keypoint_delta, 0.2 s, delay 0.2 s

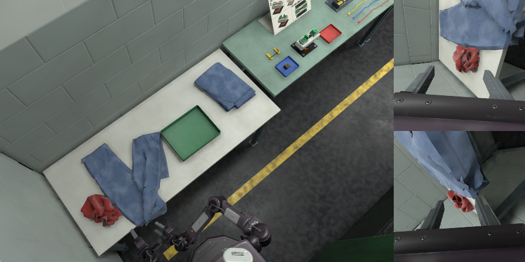R -230 2149 180, -76 36 54, -9 77 -64, 55. L -327 1968 121, -55 52 66, 33 86 -40, 88. Base. Camera 2206, 1 93 36, 100 -1 0

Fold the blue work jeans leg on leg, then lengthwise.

R533496509512496511482474497 L508515494491490512499483503 B500500500
